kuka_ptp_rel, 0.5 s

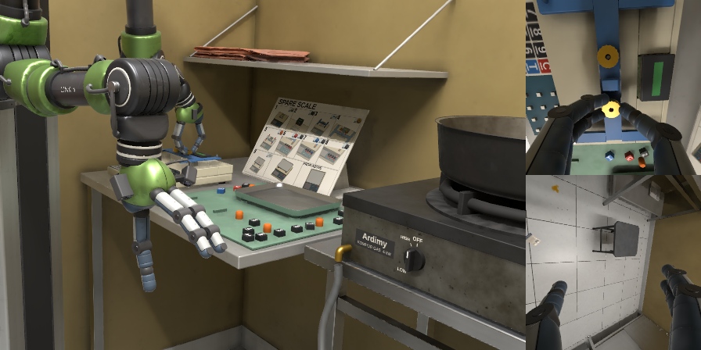R joints 35 -22 118 0 -100 0, 336 -398 148, 48 -34 -81, 66 -47 58, 126, tips 0 -75 146, 12 74 147, -12 74 147. L joints 94 6 84 35 -69 117, 110 683 103, -1 0 -100, 79 61 0, 14, tips 0 15 145, 12 -14 146, -12 -17 146. Torso joints 844. Base. Camera 498 -1076 423, -8 97 -21, 99 9 5

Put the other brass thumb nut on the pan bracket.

R: PTP_REL {A1 -0.09, A2 -0.01, A3 0.03, A4 -0.01, A5 -0.01, A6 0.09}
L: PTP_REL {A1 0.24, A2 7.01, A3 -9.30, A4 1.31, A5 -20.86, A6 -29.11}
L: GRIP(0.2)
